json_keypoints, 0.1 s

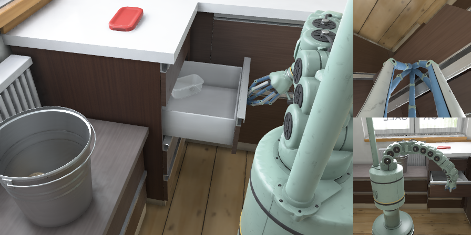R 531 -322 607, 55 39 -74, 60 43 67, 4, tips 0 -10 192, 8 -3 193, 3 4 191, -6 8 193, -7 -2 193. Camera -247 540 1430, 65 -42 -63, -54 -84 1
{"arm": {"points": [466.0, -368.4, 696.0, 524.1, -326.9, 598.8, 538.7, -316.5, 615.0], "thumb": [0.0, -9.6, 191.7], "index": [8.5, -2.8, 193.1], "middle": [3.1, 4.2, 191.3], "ring": [-5.8, 8.0, 192.8], "little": [-7.1, -2.3, 192.8]}}

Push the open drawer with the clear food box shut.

{"arm": {"points": [502.6, -331.2, 696.3, 561.6, -289.0, 600.2, 573.7, -280.4, 613.5], "thumb": [0.0, -5.2, 191.4], "index": [2.2, -1.0, 191.4], "middle": [1.3, 1.5, 191.8], "ring": [-1.9, 2.2, 191.2], "little": [-2.4, -0.7, 191.9]}}
